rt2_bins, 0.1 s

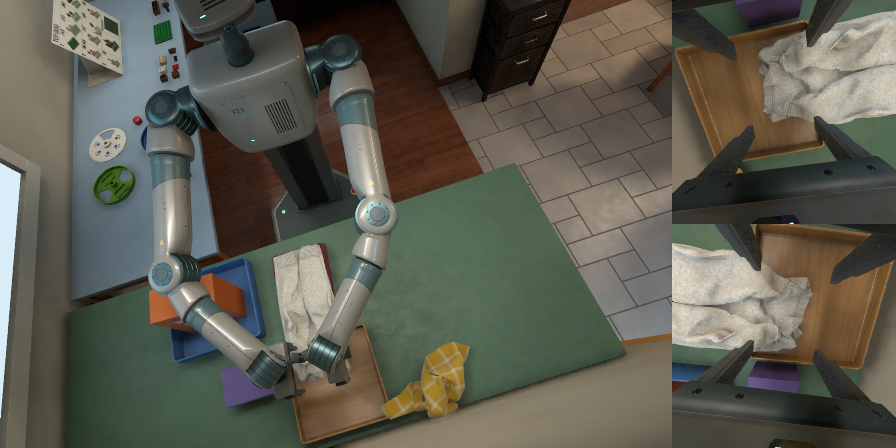R 763 -132 101, 0 1 -100, 100 0 0, 110. L 763 5 101, 0 -1 -100, -100 1 0, 110. Base. Camera 849 158 1244, -40 -5 -91, 23 96 -16

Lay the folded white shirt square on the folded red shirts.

0 128 128 128 128 128 128 35 128 128 128 128 128 128 36 128 128 128
